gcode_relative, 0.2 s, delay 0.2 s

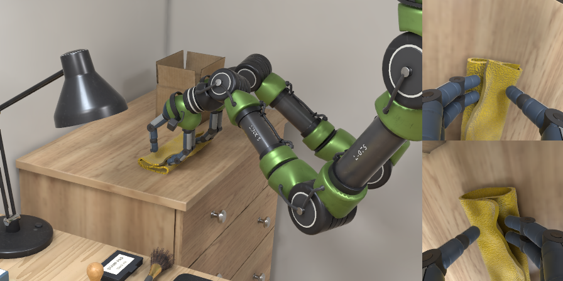R 674 -190 41, 37 0 -93, -92 16 -37, 32, tips 0 -25 146, 12 24 147, -12 24 147. L 673 -29 41, 37 0 -93, 92 7 37, 33, tips 0 26 146, 12 -24 147, -12 -24 147. Camera -26 1323 662, 37 -86 -36, -91 -41 5

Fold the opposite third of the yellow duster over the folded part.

T1 G91 G1 X-10.2 Y0.2 Z6.8 A-0.3 B4.5 C0.0 S43.9
T1 M100 (thumb) 0.0 -2.7 0.1
T1 M100 (index) 0.0 3.1 0.1
T1 M100 (middle) 0.0 3.1 0.1
T2 G91 G1 X-10.2 Y-0.1 Z6.2 A-0.1 B4.4 C0.0 S44.9
T2 M100 (thumb) 0.0 2.4 0.1
T2 M100 (index) 0.0 -2.6 0.1
T2 M100 (middle) 0.0 -2.3 0.1
